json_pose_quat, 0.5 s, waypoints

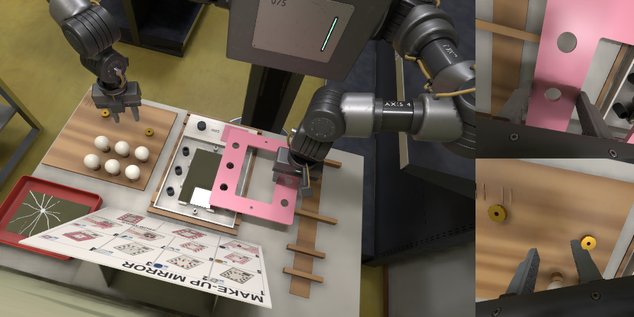R 341 -419 70, 0 0 -100, -34 94 0, 44. L 434 64 77, 0 1 -100, -5 -100 -1, 59. Base. Camera 779 -81 767, -48 0 -88, -18 98 10
{"right": {"position": [0.341, -0.419, 0.070], "rotation": [0.001, 0.171, -0.985, -0.001], "gripper": 0.044}, "left": {"position": [0.434, 0.064, 0.077], "rotation": [0.006, -1.000, 0.025, 0.002], "gripper": 0.059}, "base": [0.000, 0.000, 0.000]}

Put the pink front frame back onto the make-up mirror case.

{"right": {"position": [0.341, -0.419, 0.071]}, "left": {"position": [0.455, -0.057, 0.078], "rotation": [0.002, -1.000, 0.026, 0.000], "gripper": 0.049}}
